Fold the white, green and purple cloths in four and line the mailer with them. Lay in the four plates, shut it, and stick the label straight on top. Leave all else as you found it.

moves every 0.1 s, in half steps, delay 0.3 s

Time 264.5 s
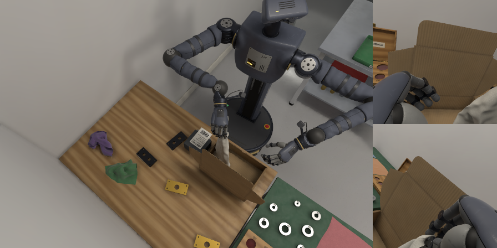C564 R529769368507588453490454412000t515543624i521554626m503548626r487547622l472549609e466746465 L580783352425560528543511590045t515483625i521423626m504423625r488423622l472421609e697745396

R491442511484506500500e495480512 L494490508511492517500
R492442512483506499500e495486509 L492490509511492517500
R492444512483506499500e494488508 L490490512511494517500
R490442512484508500500e494486508 L486490514510494519500
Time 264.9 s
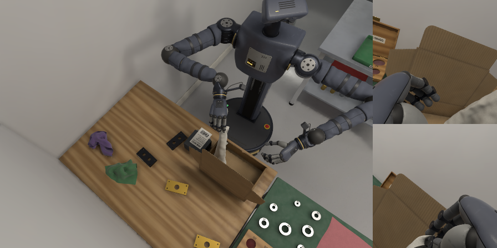C564 R527756370504581442485443419000t515543624i521554626m503548626r487547622l472549609e465743468 L579780353417547529537508593045t515483625i521423626m504423625r488423622l472421609e698745397

R488440514483508501500e495484509 L481490516510492519500e497506495
R491440514483506501500e499484507 L480490517509492518500
R492438512482506500500e498484506 L480490517509492518500
R490444512483506501500e496490507 L478492520509492518500
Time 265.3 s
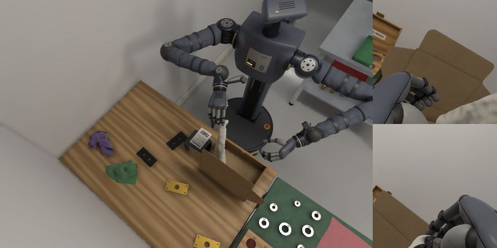C564 R525744373501574432481434428000t515543624i521554626m503548626r487547622l472549609e464740470 L576777355410532528531505595045t515483625i521423626m504423625r488423622l472421609e698746396

R490442512483506501500e496488507 L476490519509492518500
R490444512483508501500e498484506 L476492519507492516500
R490446512483508501500e499486504 L479492519507492516500
R492460509487504502500e498492506 L483494514505494512500
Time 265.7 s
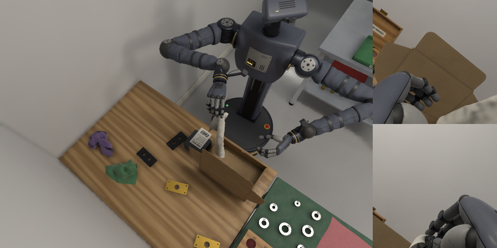C564 R523731375497564423479425438000t515543624i521554626m503548626r487547622l472549609e463737471 L571775359405519524525502597045t515483625i521423626m504423625r488423622l472421609e696748394

R495474506493502502500e499492504 L487496510504496508500
R497488503496502502500
R500496500
hold
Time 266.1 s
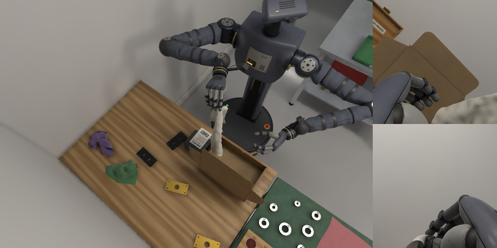C564 R521721377493557418478419446000t515543624i521554626m503548626r487547622l472549609e463734472 L567773362402509520520500598045t515483625i521423626m504423625r488423622l472421609e693751392

R500500500
hold
hold
hold
